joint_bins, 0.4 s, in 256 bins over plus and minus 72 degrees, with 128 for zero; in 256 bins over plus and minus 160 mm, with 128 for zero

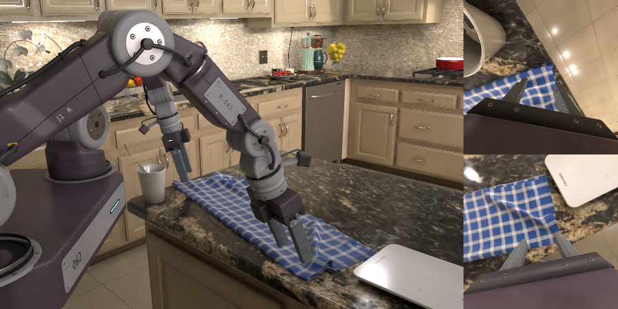R joints -33 48 90 -1 20 2, 503 97 50, 32 19 -93, 52 -85 0, 64. L joints 74 43 99 22 32 86, 228 590 41, 23 6 -97, 2 100 6, 64. Torso joints 739. Camera 410 -694 480, -3 96 -28, 100 2 -3

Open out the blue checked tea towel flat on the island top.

128 128 128 128 128 129 148 129 119 148 157 110 149 147 128
